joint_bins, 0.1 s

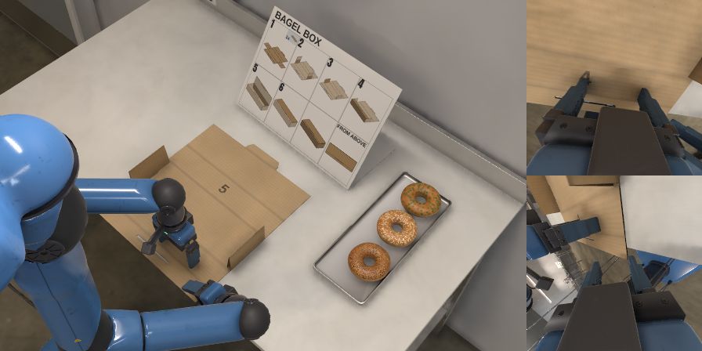R joints 33 -10 86 42 -104 -33, 308 -193 39, 1 77 -64, 0 -64 -77, 50. L joints -44 9 75 0 -84 43, 372 -64 15, 0 0 -100, -1 -100 0, 94. Torso joints 816. Base. Camera -57 -720 1356, 44 39 -81, 67 -74 0

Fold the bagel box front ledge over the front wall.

128 129 126 128 129 127 136 128 128 127 128 129 128 254 128 128 128 128
